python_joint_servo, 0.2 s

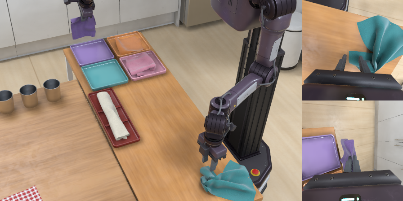R joints 28 36 5 61 -47 -82 -150, 539 -575 142, 2 -42 -91, -6 -90 42, 3. L joints -4 -1 23 97 28 -93 -44, 382 398 39, 0 0 -100, -11 99 -1, 38. Torso joints 790. Base. Camera 1067 1300 1339, -33 -67 -67, -91 42 3
right.servo_j([0.485, 0.628, 0.089, 1.056, -0.824, -1.437, -2.622])
right.gripper.move(0.003)
left.servo_j([-0.067, -0.009, 0.401, 1.686, 0.490, -1.625, -0.775])
left.gripper.move(0.038)
torso.move(0.790)
base.move(0.000, 0.000, 0.000)

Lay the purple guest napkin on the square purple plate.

right.servo_j([0.469, 0.655, 0.021, 1.036, -0.777, -1.367, -2.616])
